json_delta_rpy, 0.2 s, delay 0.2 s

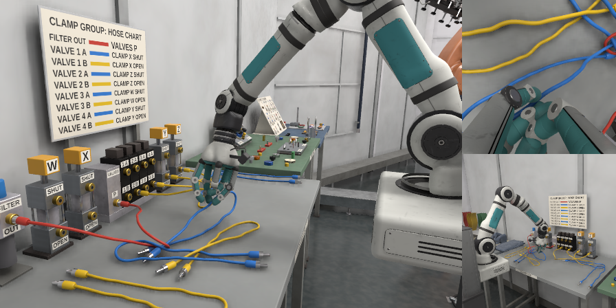R 561 40 81, 7 32 -94, 99 9 10, 15, tips 0 -9 147, -20 7 93, 15 22 147, -6 8 147, 12 4 124. Base. Camera 159 806 393, 40 -89 -22, -91 -42 1

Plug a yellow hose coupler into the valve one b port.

{"arm": {"position": {"x": 3.9, "y": 14.0, "z": 9.2}, "rotation": {"roll": -3.7, "pitch": 0.9, "yaw": 0.9}, "grip": 0.00}}
